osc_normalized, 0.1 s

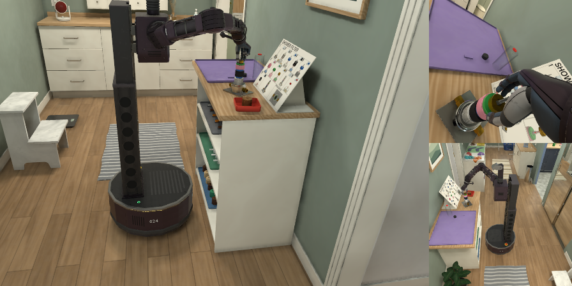R 486 -95 1035, 0 -1 -100, 68 73 -1, 40, tips 13 13 104, 20 66 105, 5 66 105, -8 34 53, -18 33 50. Base. Camera -34 -1785 1463, 21 86 -46, 98 -21 5

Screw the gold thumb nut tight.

[0.000, -0.002, -0.001, 0.001, 0.005, 0.298, 0.02, 0.000, 0.000, 0.000, 0.000, 0.000, 0.000, 0.000, 0.000, 0.000, 0.000, -0.001, 0.006, 0.000, 0.000, 0.000, 0.000, 0.000, 0.000]
